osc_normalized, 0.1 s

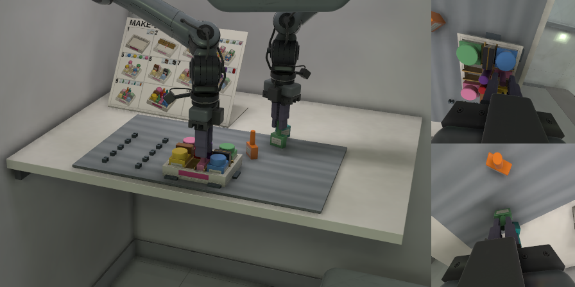R 360 -133 78, -1 0 -100, 74 67 0, 13. L 181 105 86, -1 0 -100, -89 46 1, 24. Base. Camera -1319 312 767, 90 -14 -40, -14 -99 3

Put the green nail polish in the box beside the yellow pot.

[0.000, 0.000, 0.000, 0.000, 0.000, 0.000, 1.00, -0.001, 0.001, 0.016, 0.000, 0.000, 0.000, 0.50, 0.000, 0.000, 0.000]
